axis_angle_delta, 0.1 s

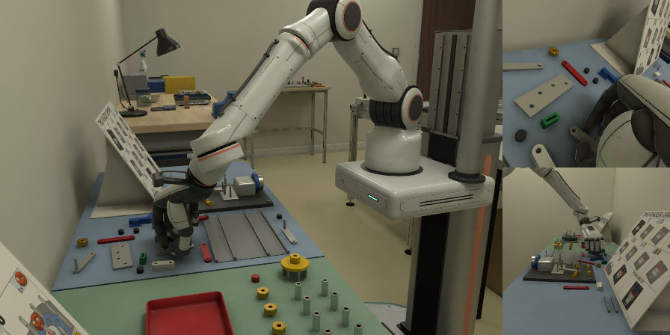R 715 125 820, 11 4 -99, 31 -95 0, 10, tips 24 44 155, 25 89 156, 9 62 105, -14 57 94, -30 55 84. Base. Camera 804 1018 1264, -29 -92 -28, -95 31 -2

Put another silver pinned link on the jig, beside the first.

position: 0.0 0.0 0.0; rotation: 0.64 -0.77 0.08 0.1; gripper: 0.8; thumb: 0.0 0.2 0.0; index: 0.0 -0.3 0.0; middle: 0.0 0.0 0.0; ring: 0.0 0.0 0.0; little: 0.0 -0.1 -0.1
